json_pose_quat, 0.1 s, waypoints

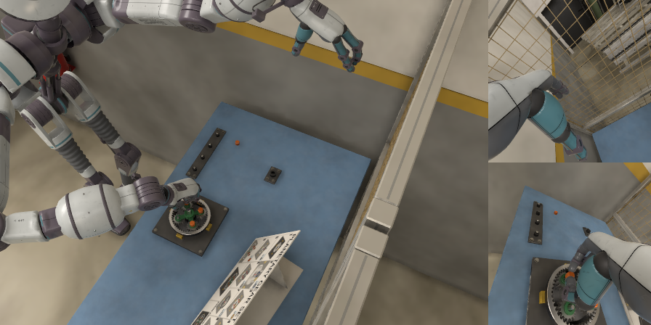R 670 -104 69, 0 1 -100, 36 93 1, 4, tips 24 40 133, 27 72 136, 9 56 79. L 952 188 667, 7 17 -98, -98 -15 -10, 119, tips 21 14 152, 30 -130 154, 6 -130 154. Camera 1253 -597 1458, -31 45 -84, 83 56 -1
{"right": {"position": [0.670, -0.104, 0.069], "rotation": [0.001, 0.184, 0.983, 0.004], "gripper": 0.004, "thumb": [0.024, 0.040, 0.133], "index": [0.027, 0.072, 0.136], "middle": [0.009, 0.056, 0.079]}, "left": {"position": [0.952, 0.188, 0.667], "rotation": [0.089, -0.757, 0.647, 0.028], "gripper": 0.119, "thumb": [0.021, 0.014, 0.152], "index": [0.030, -0.130, 0.154], "middle": [0.006, -0.130, 0.154]}}

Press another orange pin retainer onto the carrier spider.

{"right": {"position": [0.670, -0.104, 0.060], "rotation": [0.000, 0.189, 0.982, 0.006], "gripper": 0.000, "thumb": [0.025, 0.050, 0.129], "index": [0.029, 0.062, 0.131]}, "left": {"position": [0.952, 0.189, 0.667], "rotation": [0.089, -0.756, 0.648, 0.027]}}
